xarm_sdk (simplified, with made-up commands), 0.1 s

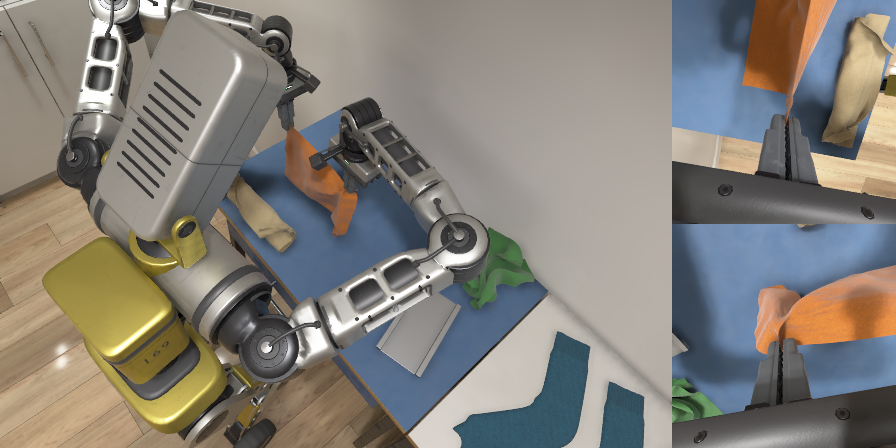R 428 -53 993, 6 -1 -100, 11 99 0, 2. L 453 165 992, -3 -21 -98, -99 13 0, 2. Base. Camera -84 -361 1789, 45 28 -85, 67 -73 11
right.set_servo_cartesian([427.6, -52.8, 993.2, -180.0, 3.3, 173.5])
right.set_gripper_position(14)
left.set_servo_cartesian([452.5, 165.2, 992.3, -180.0, -12.2, -97.6])
left.set_gripper_position(14)
base.move(0.0, 0.0, 0.0)

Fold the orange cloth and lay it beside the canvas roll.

right.set_servo_cartesian([440.9, -71.6, 1016.0, -179.8, 6.4, 174.5])
right.set_gripper_position(0)
left.set_servo_cartesian([463.8, 146.1, 1013.2, -180.0, -12.1, -97.6])
left.set_gripper_position(39)
base.move(0.1, 0.0, 0.0)
